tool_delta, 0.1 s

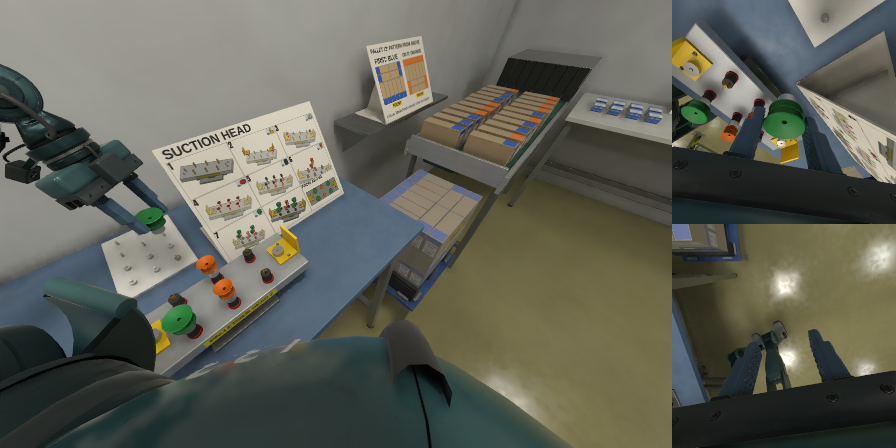R 480 177 164, 0 100 1, 85 0 -53, 54. L -338 284 291, 30 95 -2, 7 0 100, 43. Base. Head 15 46. Camera 1339, 0 72 69, 100 0 0

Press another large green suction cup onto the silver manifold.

R500500500 L452482514506498514490 B500500500
